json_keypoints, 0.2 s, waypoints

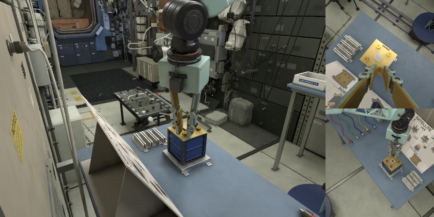R 899 -243 977, -13 -13 -98, -51 86 -4, 25. Camera 1262 250 1327, -45 -79 -42, -87 50 -1
{"arm": {"points": [915.0, -227.6, 1095.0, 910.6, -262.1, 977.9, 887.6, -223.1, 976.1]}}

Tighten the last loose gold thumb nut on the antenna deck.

{"arm": {"points": [914.8, -227.3, 1094.0, 916.5, -257.1, 975.5, 881.6, -228.3, 976.4]}}
